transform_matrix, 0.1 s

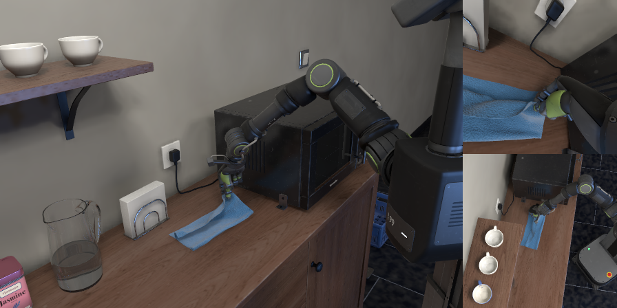R 432 -477 70, -4 21 -98, 21 -95 -22, 0, tips 17 46 112, 25 59 112, 6 58 113, -12 48 55, -26 46 51. Camera 514 641 690, -8 -92 -39, -99 10 -3
matrix: 0.977 0.212 -0.037 0.432 0.215 -0.953 0.213 -0.477 0.010 -0.216 -0.976 0.070; gripper: 0.000; thumb: 0.017 0.046 0.112; index: 0.025 0.059 0.112; middle: 0.006 0.058 0.113; ring: -0.012 0.048 0.055; little: -0.026 0.046 0.051

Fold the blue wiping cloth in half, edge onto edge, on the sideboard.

matrix: 0.987 0.161 -0.027 0.431 0.163 -0.959 0.230 -0.494 0.011 -0.232 -0.973 0.050; thumb: 0.019 0.058 0.106; index: 0.024 0.050 0.109; middle: 0.006 0.052 0.111
